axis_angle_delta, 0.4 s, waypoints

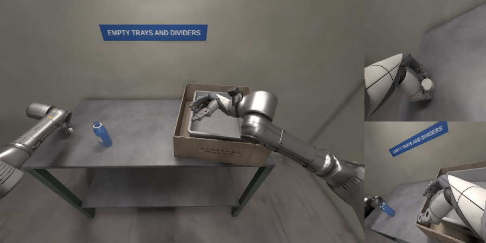R 589 -49 262, 2 82 -57, 100 -3 0, 54, tips 13 16 134, 25 86 135, 6 85 135, -11 86 131. L 753 648 18, 0 0 -100, -85 -53 0, 32, tips 14 -21 134, 25 -67 136, 7 -71 136, -11 -64 131. Camera 140 0 605, 75 -1 -66, -1 -100 0

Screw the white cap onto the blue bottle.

right position: 0.0 0.0 0.0; gripper: 5.4; thumb: 0.0 0.0 0.0; index: 0.0 0.0 0.0; middle: 0.0 0.0 0.0; ring: 0.0 0.0 0.0
left position: -0.1 0.0 3.0; gripper: 1.3; thumb: 0.4 -3.4 -1.0; index: -0.3 1.7 -0.8; middle: -0.1 1.1 -0.4; ring: 0.0 0.2 0.0
